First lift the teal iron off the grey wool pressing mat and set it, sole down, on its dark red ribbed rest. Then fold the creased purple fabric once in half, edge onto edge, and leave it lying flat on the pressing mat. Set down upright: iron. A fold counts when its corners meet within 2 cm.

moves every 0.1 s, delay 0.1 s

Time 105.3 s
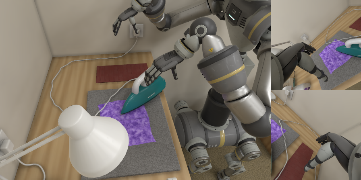C544 R490614467500600500401500487081t513490603i518589604m503589605r489590602l476588586e539626519 L523612384500600500599500513081t513510603i518411604m503411605r489410602l476412586e591618344

hold
R502500496500502500500
R504500491500504500500e497494499
R506500486500506500500e494487503
R507501483500508500500e492481504
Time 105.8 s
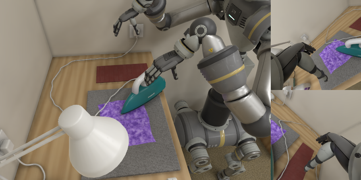C544 R491614463500600500400500492081t513490603i518589604m503589605r489590602l476588586e538623519 L523612384500600500599500513081t513510603i518411604m503411605r489410602l476412586e591618344

R509502479500509500500e490476503
R510503477500510500500e489472501
R511504476500511500500e489469497
R511504475500512500500e490468492
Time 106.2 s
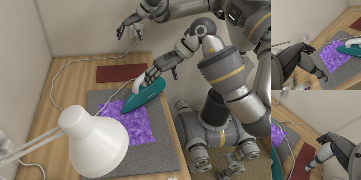C544 R496616454500600501400500508081t513490603i518589604m503589605r489590602l476588586e533612519 L523612384500600500599500513081t513510603i518411604m503411605r489410602l476412586e591618344

R511505474499513500500e491468487
R511507474499513499500e492469482
R510509475500513499500e494472479
R510510476500514500500e497475477
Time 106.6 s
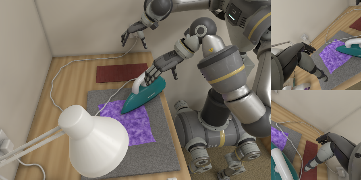C544 R501619442501600501404500527081t513490603i518589604m503589605r489590602l476588586e530598512 L523612384500600500599500513081t513510603i518411604m503411605r489410602l476412586e591619344

R511511477500514500500e499479475
R511512479500513500500e500483475
R508514482500513500500e501488477
R506516485499513500500e502493478
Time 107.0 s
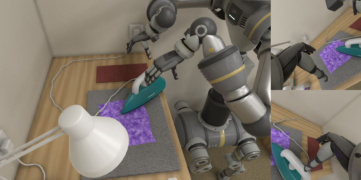C544 R505623434500600501410500544081t513490603i518589604m503589605r489590602l476588586e530592504 L523612384500600500599500513081t513510603i518411604m503411605r489410602l476412586e591618344

R506517487499512500500e502497481
R506516490500511500500e502499483
R504515493500509500500e502498487
R502514495500505500500e502496491
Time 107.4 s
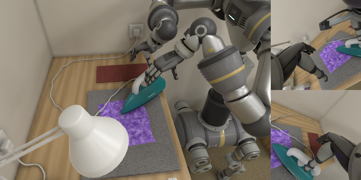C544 R507631429500600500420500560081t513490603i518589604m503589605r489590602l476588586e531590495 L523612383500600500599500513081t513510603i518411604m503411605r489410602l476412586e591619344

R501513497500502500500e501495495
R501511499
R500507500e500498499
hold
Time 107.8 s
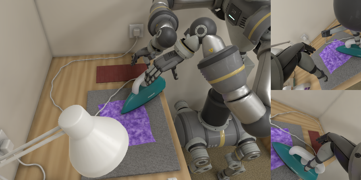C544 R508636428500600500422500562081t513490603i518589604m503589605r489590602l476588586e531589492 L523612384500600500599500513081t513510603i518411604m503411605r489410602l476412586e591618344

R501500500
hold
hold
R499502500t500503501i500497501m500496500r500496500l500497501
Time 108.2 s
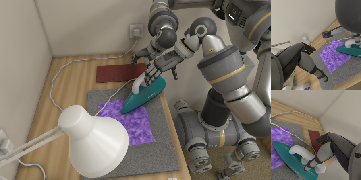C544 R508636428500600500422500562081t513490603i518589604m503589605r489590602l476588586e531588492 L523612384500600500599500512081t513510603i518411604m503411605r489410602l476412586e591618344

R500506500t500504501i500495501m500495500r500495500l500497502e500498499
R501510500t500505501m500495500r500495500
R500512500t500504501i500497501m500498500l500498501e500498498
R500515500t500513502i500493501m500496500e501496497
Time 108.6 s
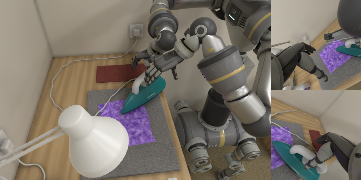C544 R508640428500600500422500562077t513495605i518584606m503584605r490584602l476584588e532588492 L523612384500600500599500513081t513510603i518411604m503411605r489410602l476412586e591618344

R500516500t500504501i500498500m500499500e501495497
R500516501t500508501i500496500m500498500
R500517502t500494499i500504499m500501500l500499501
R500517502500501500500e500506499
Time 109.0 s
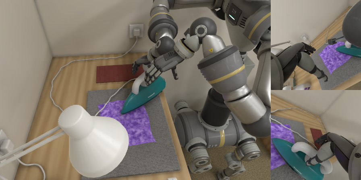C544 R508648428500600500422500562067t513502606i518580606m503582605r490584602l476583588e532588491 L523612384500600500599500512081t513510603i518411604m503411605r489410602l476412586e591618344

R500515501l501500500
R501512500
R501510500l500501500
R500506500
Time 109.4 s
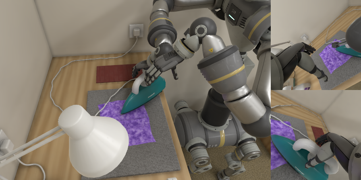C544 R508653429500600500422500563074t513496605i518583605m503583605r490584602l477582589e532590491 L523612384500600500599500513081t513510603i518411604m503411605r489410602l476412586e591618344

R500503500
hold
R500500500
Rt500499500l500502499
Rt500502500i500496500m500496500r500496500l500499501
Rt500503500i500495500m500495500r500495500l500498501
